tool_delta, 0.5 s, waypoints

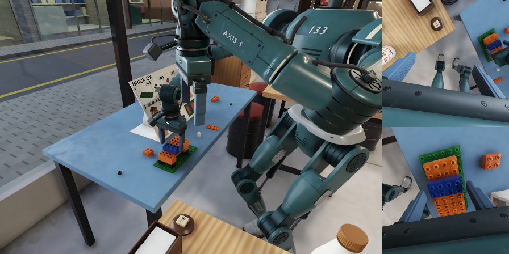R -72 492 715, 0 100 1, -86 -1 51, 78. L 3 216 461, 0 100 0, -26 0 97, 110. Base. Camera 575, 0 50 86, 100 0 0

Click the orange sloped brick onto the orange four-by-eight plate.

R452508466501500532500 L500500500
